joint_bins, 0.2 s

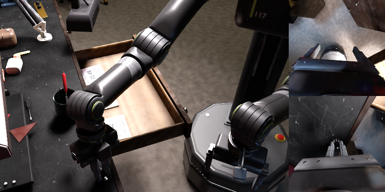R joints 57 23 39 30 -90 109, 721 -321 109, 15 18 -97, -91 40 -6, 16. L joints 53 -17 62 -6 -113 23, 601 -14 125, 0 0 -100, 0 -100 0, 110. Torso joints 610. Camera 1065 -46 807, -65 -29 -70, -41 91 0

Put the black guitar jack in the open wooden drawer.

128 128 129 128 128 128 27 128 128 128 128 128 128 255 128
